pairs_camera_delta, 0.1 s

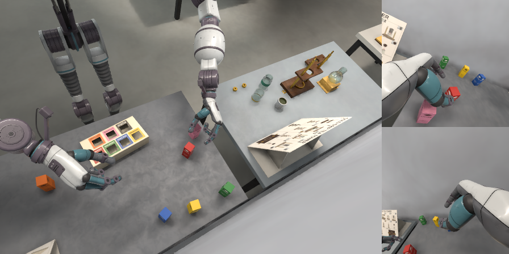R -227 123 687, 64 13 75, 46 73 -52, 24, tips 22 27 153, 22 88 155, 8 55 93. L 39 36 1045, -57 81 13, -79 -59 18, 42, tips 22 -15 153, 22 -100 155, 8 -54 92. Base. Camera 1049, 15 -46 -88

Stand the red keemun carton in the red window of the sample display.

R: position x=+0 y=+0 z=+0 grip=-1 thumb thumb_x=+0 thumb_y=+0 thumb_z=+0 index index_x=+1 index_y=-1 index_z=+0 middle middle_x=+0 middle_y=+0 middle_z=+0 | L: grip=+2 thumb thumb_x=+0 thumb_y=+2 thumb_z=+0 index index_x=+0 index_y=-3 index_z=+0 middle middle_x=+0 middle_y=-1 middle_z=+1 | base forward=+0 left=+0 turn_left=+0.0
